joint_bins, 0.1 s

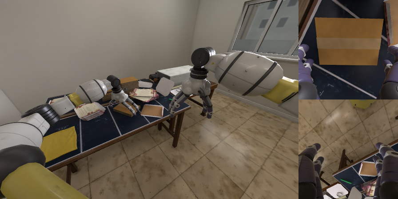R joints 97 9 -77 74 -87 105 136, 742 0 251, 0 0 -100, -35 94 0, 202, tips 29 -117 235, 29 116 235, -29 116 235, -29 -116 235. L joints 68 54 -59 80 -109 88 -72, 848 605 32, 22 -2 -98, -6 -100 0, 202, tips 29 146 211, 29 -148 215, -29 -148 215, -29 148 215. Torso joints 530. Camera 154 35 668, 79 33 -52, 39 -92 0

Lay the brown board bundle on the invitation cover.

128 128 128 128 128 128 128 255 128 128 128 128 128 128 128 128 128 128 128 128 128 128 128 128 128 128 128 255 128 128 128 128 128 128 128 128 128 128 128 128 128
